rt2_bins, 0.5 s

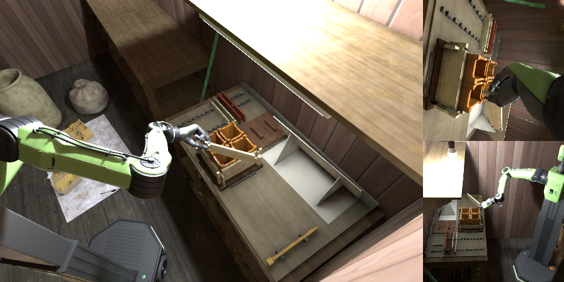R 346 -578 236, -21 -78 -59, 98 -18 -10, 3, tips 15 39 124, 23 57 125, 5 57 125, -10 38 58. Base. Camera -231 -747 1054, 59 14 -80, 14 -99 -8

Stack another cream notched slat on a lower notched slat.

0 163 152 124 135 139 198 255 128 128 128 128 128 128 128 128 128 128 128 128 128 128 128
